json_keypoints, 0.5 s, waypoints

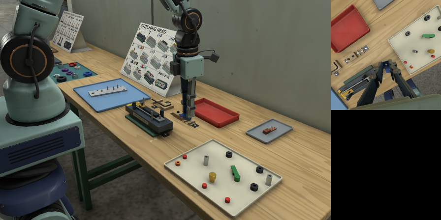R 450 -101 122, 6 -2 -100, -30 -96 0, 20. Base. Camera -107 -693 522, 55 71 -45, 79 -61 1
{"arm": {"points": [442.2, -97.9, 242.2, 455.4, -81.5, 122.4, 443.7, -119.5, 122.5]}, "base": [0.0, 0.0, 0.000]}

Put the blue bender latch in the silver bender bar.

{"arm": {"points": [429.3, -38.2, 241.3, 448.0, -41.7, 121.3, 418.1, -63.6, 123.1]}, "base": [-0.4, -0.4, 0.000]}
